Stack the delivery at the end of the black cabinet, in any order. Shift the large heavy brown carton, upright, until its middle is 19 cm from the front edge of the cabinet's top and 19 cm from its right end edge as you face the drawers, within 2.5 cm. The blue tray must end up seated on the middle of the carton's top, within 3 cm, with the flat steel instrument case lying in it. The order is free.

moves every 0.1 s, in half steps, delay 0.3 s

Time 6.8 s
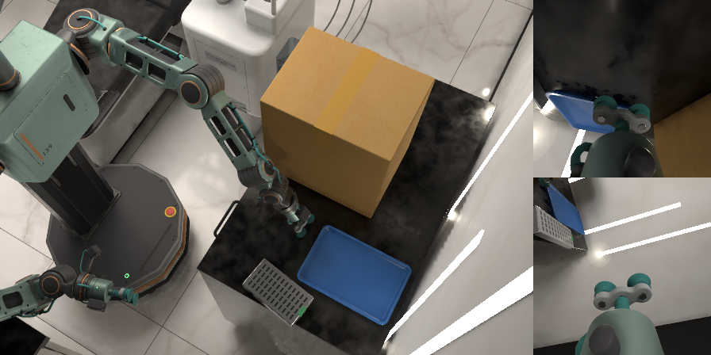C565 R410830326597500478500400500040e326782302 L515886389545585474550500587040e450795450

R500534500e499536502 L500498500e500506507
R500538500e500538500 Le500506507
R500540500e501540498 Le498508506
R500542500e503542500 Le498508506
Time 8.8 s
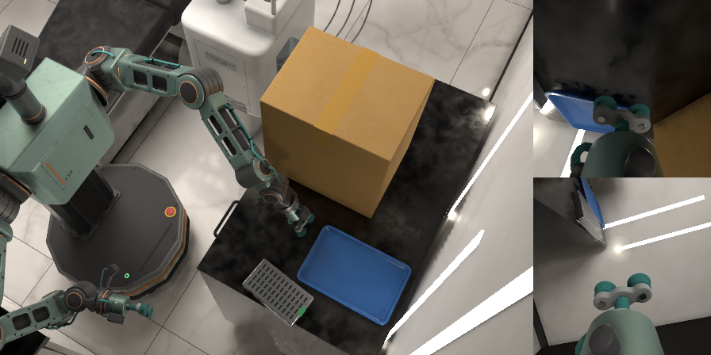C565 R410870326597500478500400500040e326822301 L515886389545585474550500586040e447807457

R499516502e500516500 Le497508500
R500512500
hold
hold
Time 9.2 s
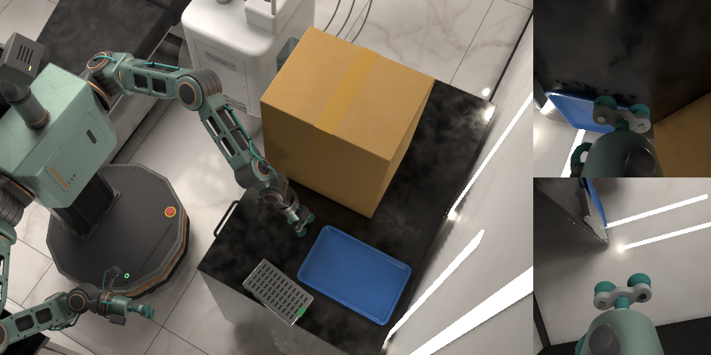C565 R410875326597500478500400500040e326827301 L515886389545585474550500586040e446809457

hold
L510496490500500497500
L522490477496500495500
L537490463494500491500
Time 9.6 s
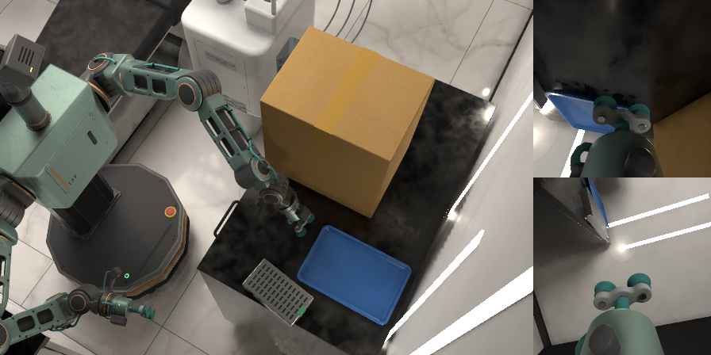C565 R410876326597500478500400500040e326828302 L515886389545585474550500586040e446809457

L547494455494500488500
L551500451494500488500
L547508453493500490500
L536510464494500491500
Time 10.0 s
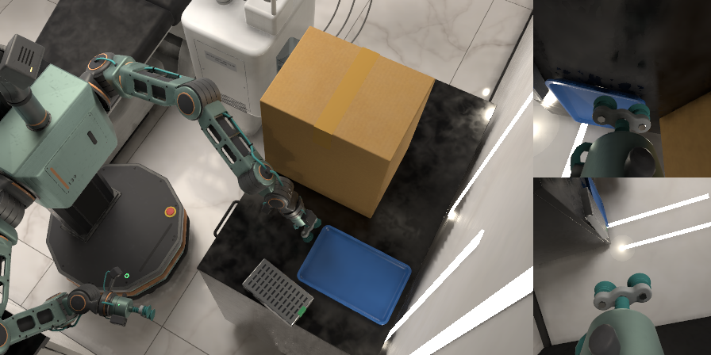C565 R410876326597500478500400500040e326828302 L521884383549582472550500586040e445813453

L521508478496500492500
L510504490
hold
R499500502
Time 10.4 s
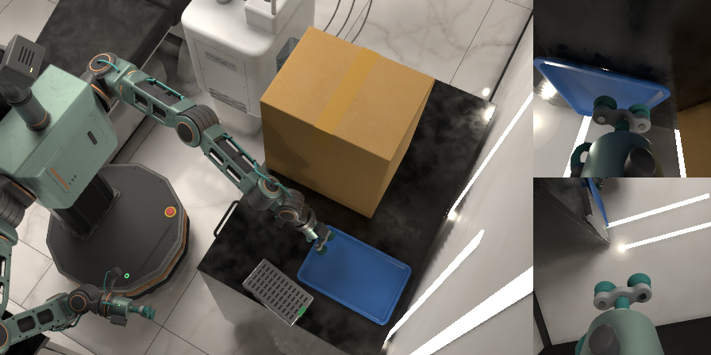C565 R410876326597500478500400500040e326828302 L529886375554578469550500586040e443829442

hold
L500502500
L500506500
L500510500
L500512500
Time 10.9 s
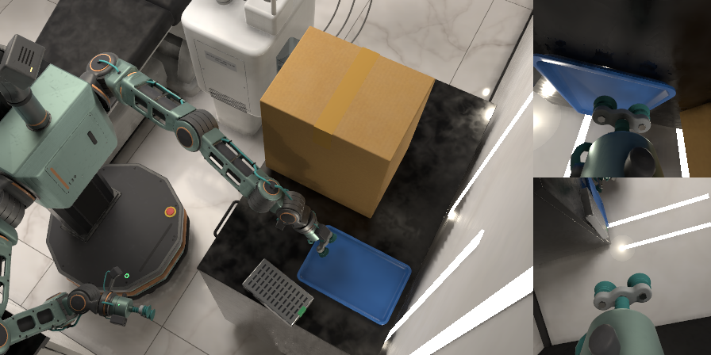C565 R410876326597500478500400500040e326828301 L530886374555577468550500587040e442832440

L500512500
L499510502
L500510503
L502510501
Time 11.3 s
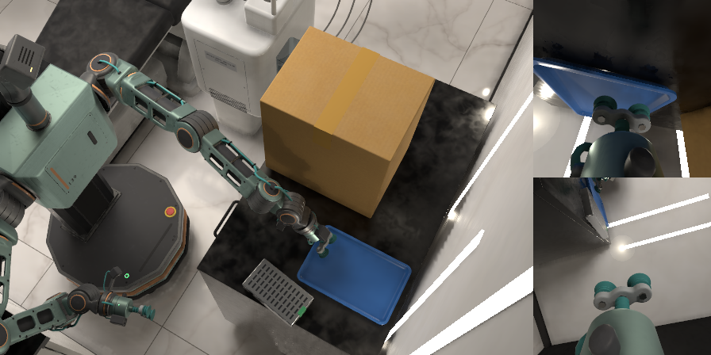C565 R410876326597500478500400500040e326828301 L530888374555577468550500587040e442834440

L500512500
L500512500
L500512500
L500512500
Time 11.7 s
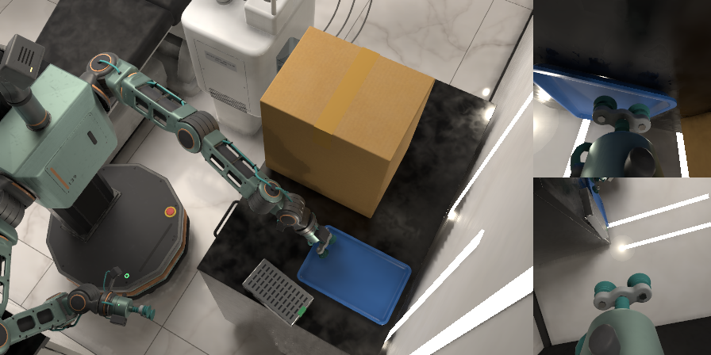C565 R410876326597500478500400500040e326828301 L530890374555577468550500587040e442835440

L500510500
L500510500
L500512500
L500514500
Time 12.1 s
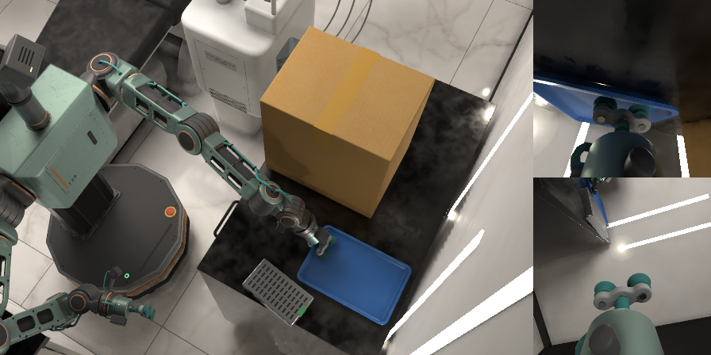C565 R410876326597500478500400500040e326828301 L530893374555577468550500587040e442837440

L500498500
hold
hold
hold
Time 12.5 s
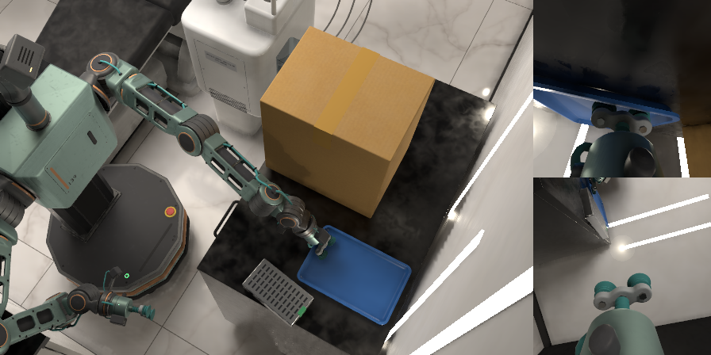C565 R410876326597500478500400500040e326828301 L530895374555577468550500587040e442839440

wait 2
L500508500
L500516500
L497520500
L497518500
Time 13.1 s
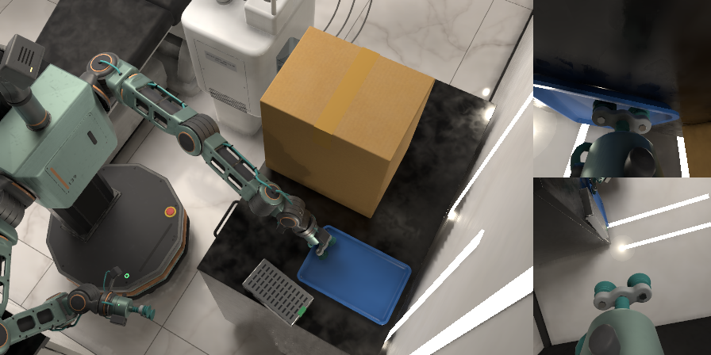C565 R410876326597500478500400500040e326828301 L530894374555577468550500587040e442838440

L495516504502500504500
L490516510506500509500
L480514520509500514500
L473516530512500521500
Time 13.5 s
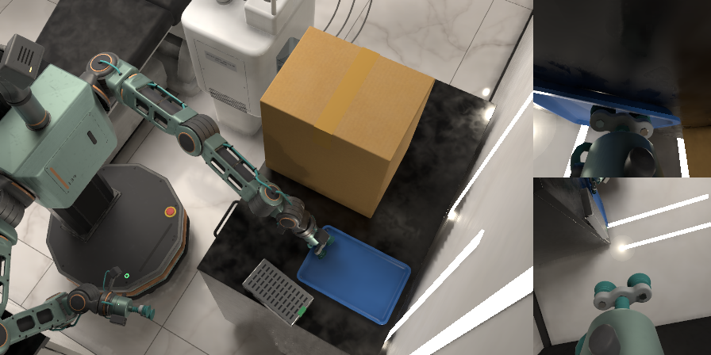C565 R410876326597500478500400500040e326828301 L530895374555577468550500587040e443839440

L470516535514500525500
L467516535516500526500
L465516534516500526500
L464514536514500525500
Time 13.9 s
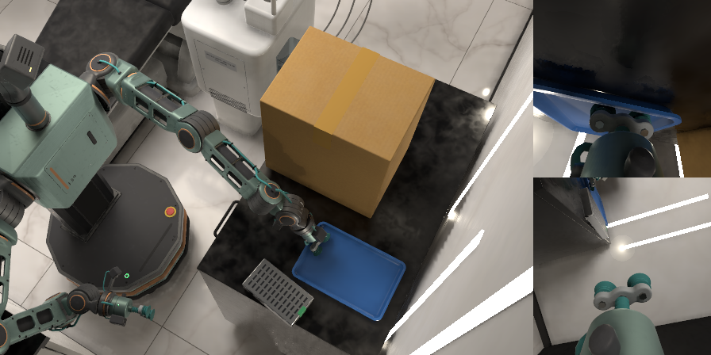C565 R410876326597500478500400500040e326828301 L526896377548584472550500587040e443835441

L464514536514498525500
L464514536516498526500
L464514536516500526500
L465512534516500526500
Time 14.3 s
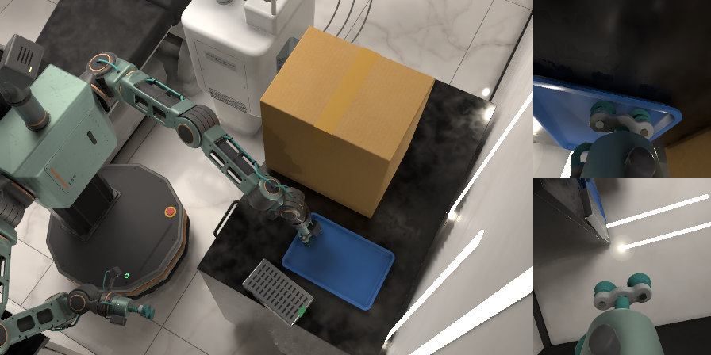C565 R410876326597500478500400500040e326828301 L519897385531593482551500586040e443830442

L465508534514500525500
L466508532512500524500
L474506526510500517500
L484506515507500510500
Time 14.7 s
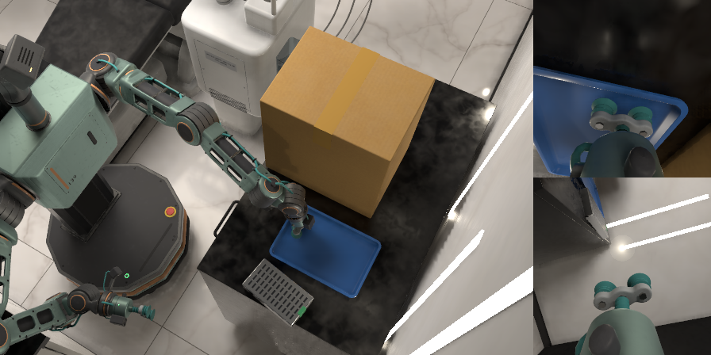C565 R410876326597500478500400500040e326828301 L512898392514599492550500586040e443828442

L491506509505498506500
hold
hold
L500506500500500500460
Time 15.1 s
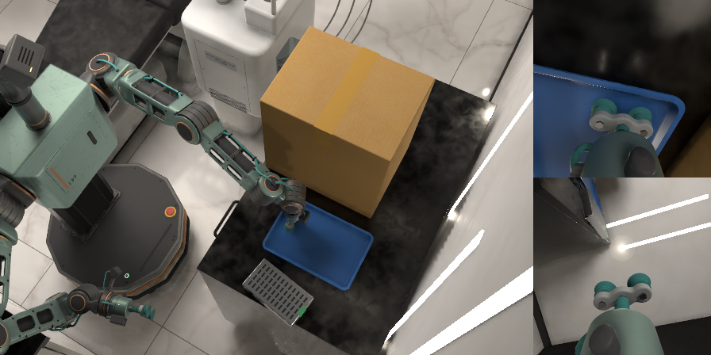C565 R410876326597500478500400500040e326828301 L506898397501600499551500586040e443827443

hold
hold
hold
hold
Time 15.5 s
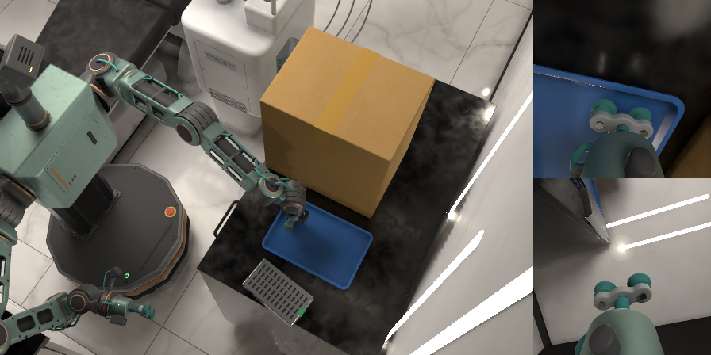C565 R410876326597500478500400500040e326828301 L506899397500600500550500587040e443827442

hold
hold
hold
R502498501 L500502500
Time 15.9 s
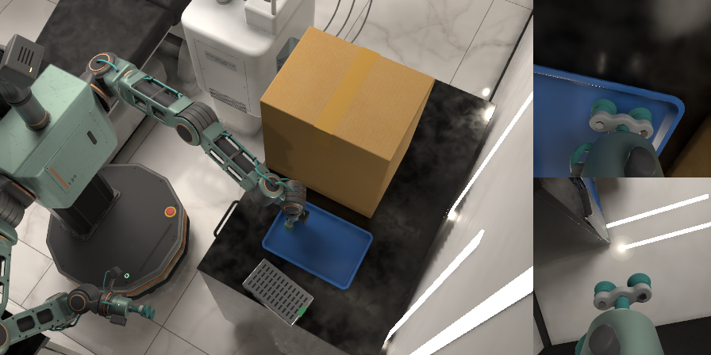C565 R410876326597500478500400500040e326828301 L506899397500600500550500587000e443827442

R502490501e500490500 L500494500e501496498
R500478500e500478500 L500482500e501484498
R500466500e500466500 L500466500e500468500
R499458502e497458500 L500456500e500458503
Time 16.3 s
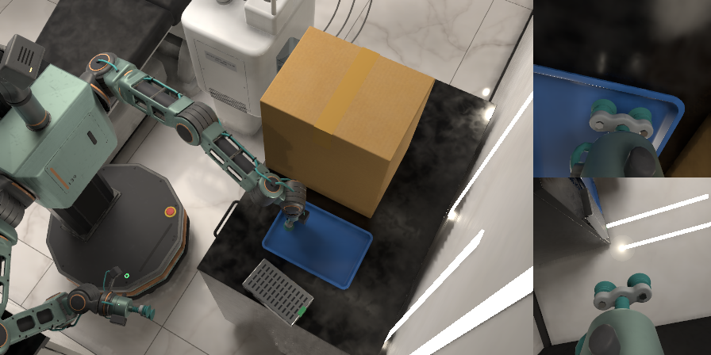C565 R410876326597500478500400500040e326828301 L506899397500600500550500587000e443827442

R499454502e494456501 L500450500e500456503
R500458500e497458500 L502456501e500458503
R500462500e500462500 L501460498e502460501
R500464500e501466498 L501464498498500499500e502462501
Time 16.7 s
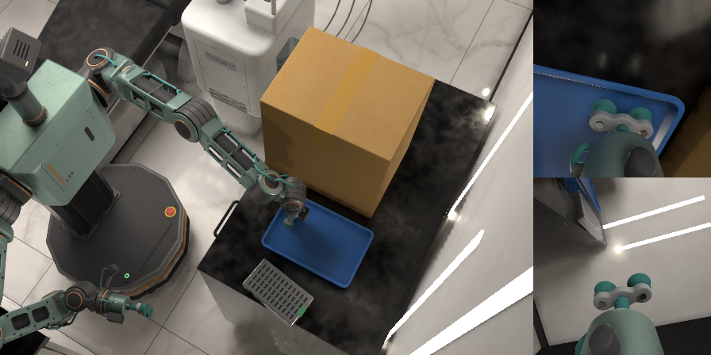C565 R410868326597500478500400500040e325821302 L506891397500600501550500587000e443822442

R500458500e500460500 L500458500e502456501
R500456500e500456500 L502454501e500454503
R500460500e502460501 L502458501e500458500
R500460500e503460500 L500460500e500458500
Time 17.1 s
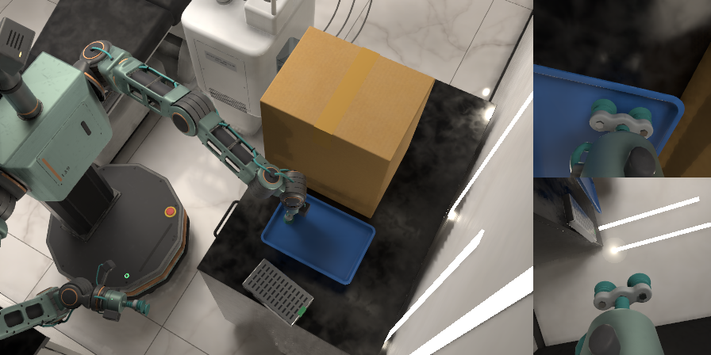C565 R410859326597500478500400500040e325812302 L506883397500600500550500586000e443814442

R500454500e500454500 L500454500e500452503
R499458502e500458500 L500456500e500454503
R499462502e500464500 L500460500e502458501
R502458501e500460500 L501458498e500456500
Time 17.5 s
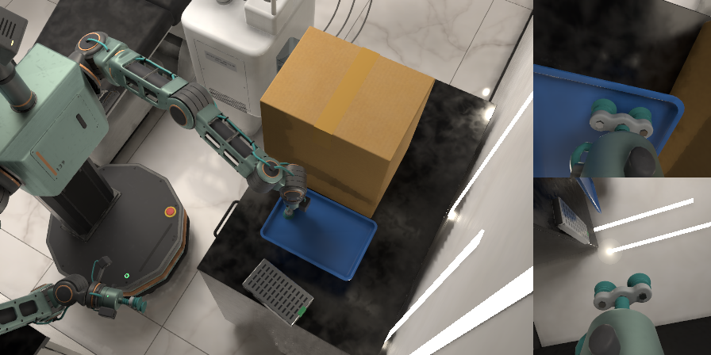C565 R410850326597500478500400500040e325803302 L506873397500600500550500587000e443804442

R503458500e500458500 L501456498e500456500
R500458500e500458500 L500458500e502456501
R499458502e500458500 L502456501e500454503
R499460502e500460500 L502458501e500458503
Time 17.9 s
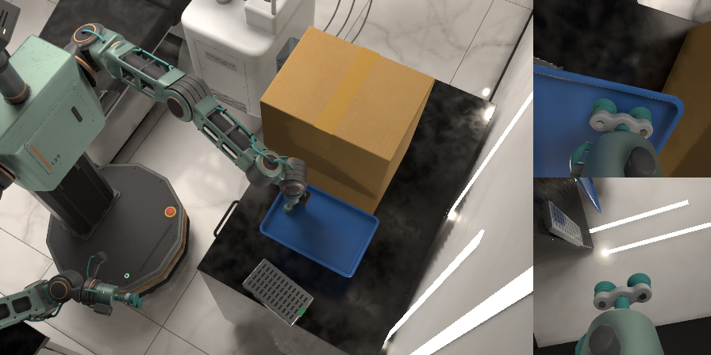C565 R410841326597500478500400500040e325794302 L506864397500600500550500586000e443795442

R500464500e500464500 L500464500e502462501
R500466500e503466500 L500466500e502462501
R500472500e506472499 L500470500e502464501
R500482500e506482499 L500480500e502474501
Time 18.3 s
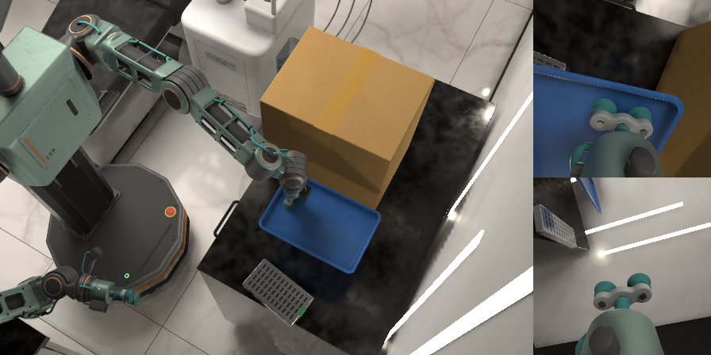C565 R410833326597500478500400500040e325785302 L506856398500600500550500586000e443786442

Le502488501
hold
L503498500
hold
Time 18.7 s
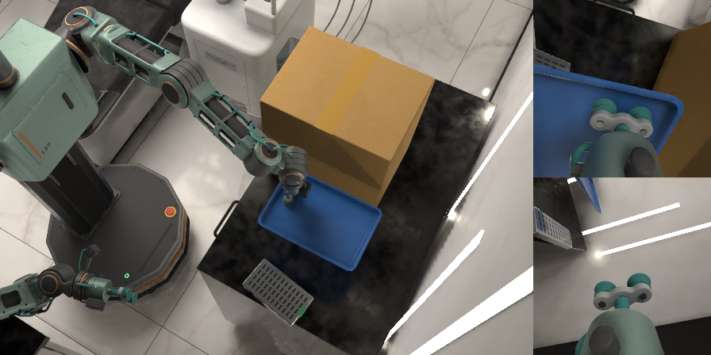C565 R410827326597500478500400500040e326779302 L506850398500600500550500587000e443780442

R499498502
L500494500
L500482500
L498462499
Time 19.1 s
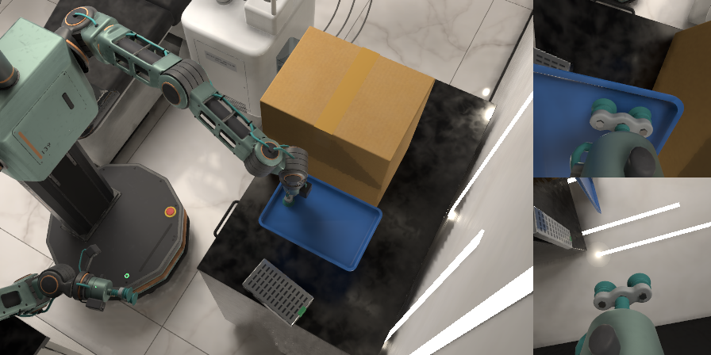C565 R410827326597500478500400500040e326779302 L506850397500600500550500587000e443780442

L496434499
L492410501
L489398505
L487394508
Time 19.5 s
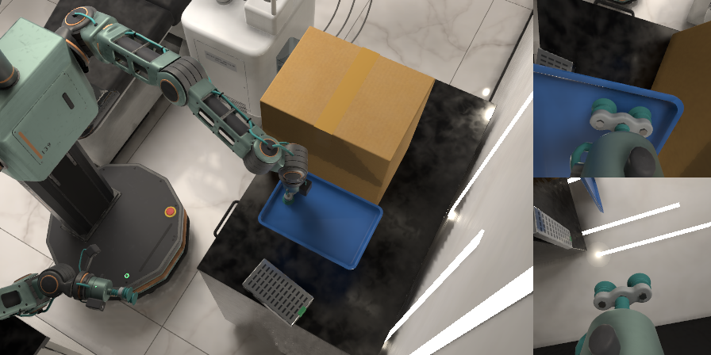C565 R410827326597500478500400500040e326779301 L506845397500600500550500587000e442777442

L487394511
L489396515
L492398521
L495400534
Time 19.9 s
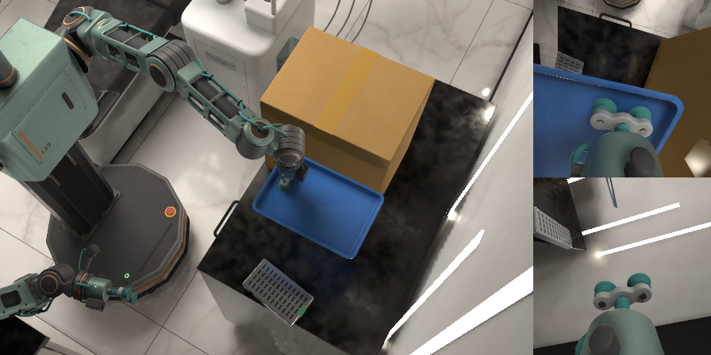C565 R410827326597500478500400500040e326779301 L503823398500600500550500586000e439764443

L503406550
L510418564
L517434579
L522448588
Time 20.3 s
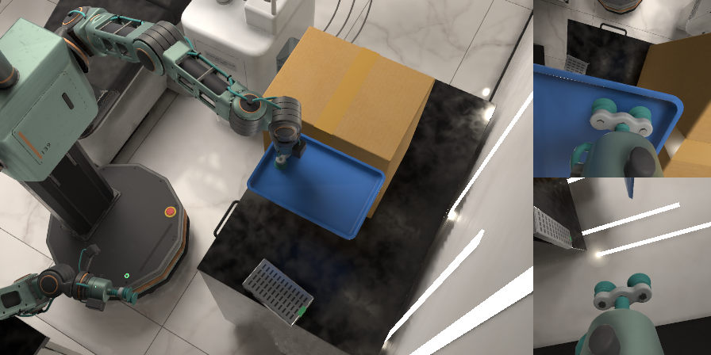C565 R410827326597500478500400500040e326779301 L502802404500600500550500586000e434752447

L528464594
L531476597
L534484599
L534492599498500499500
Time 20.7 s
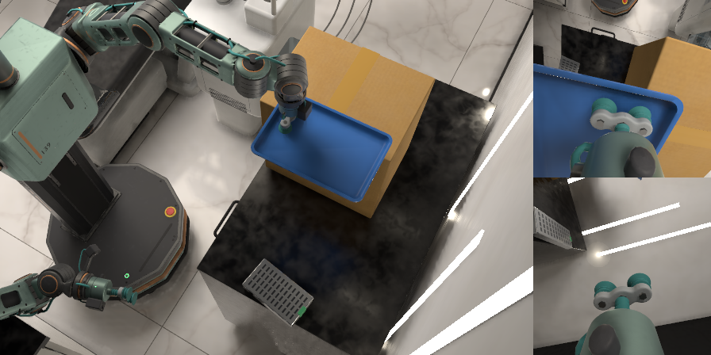C565 R410827326597500478500400500040e326779301 L505790419500600500551500586000e433742456

L534502599e520500544
L535510598e521506543
L535522595e521506545
L532532588500500500500e521508545
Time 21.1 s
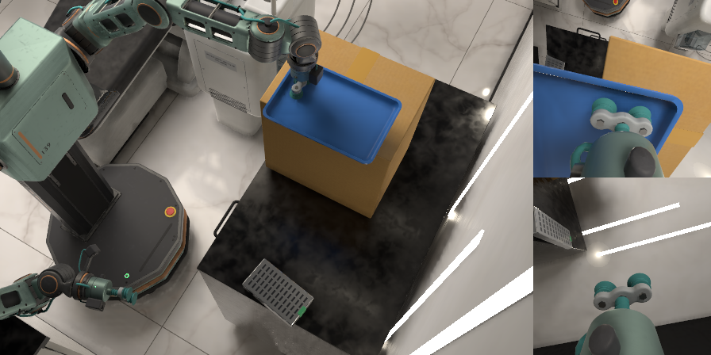C565 R410827326597500478500400500040e326779301 L513786442500600500551500586000e436737467

L527544572e519510541
L519550551e515510533
L510542527e509506521
L503526510e505502511
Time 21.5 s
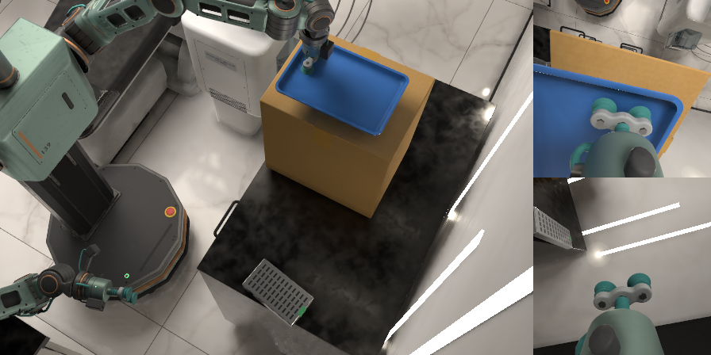C565 R410827326597500478500400500040e326779301 L520792462500600500551501586000e441739477

L500512500e502500504
Le499498502
hold
hold
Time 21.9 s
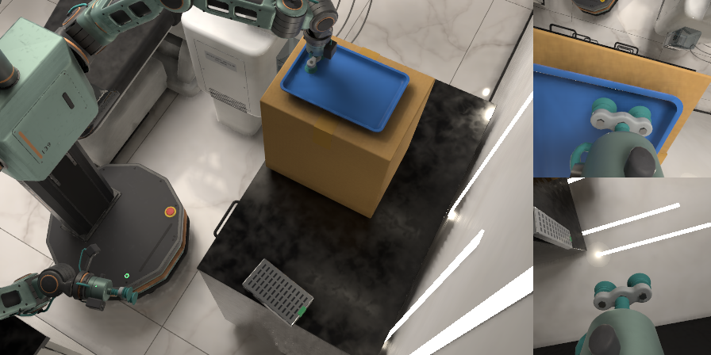C565 R410827326597500478500400500040e326779301 L522800467500600500551500586000e443741482

hold
hold
L500500500
L500506503
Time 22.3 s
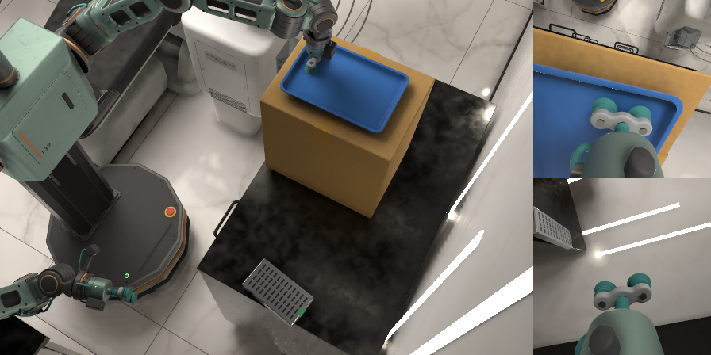C565 R410827326597500478500400500040e326779302 L522800467500600500551500586000e443741482

L500510503
L502510501
L500510500
L500510500
L500498500498500499500
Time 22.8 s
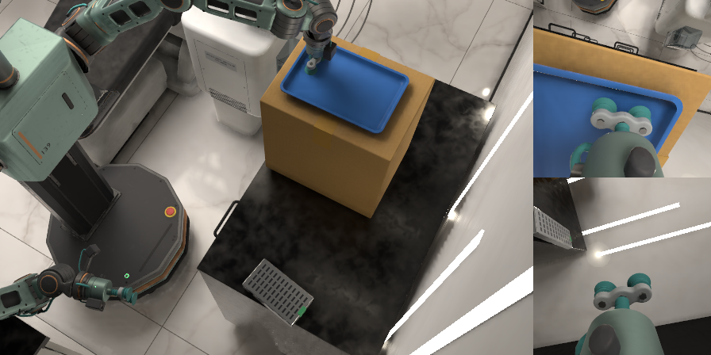C565 R410827326597500478500400500040e326779302 L522802467500600500551500586000e444741483

L500498500500500500500
L502500501
hold
hold
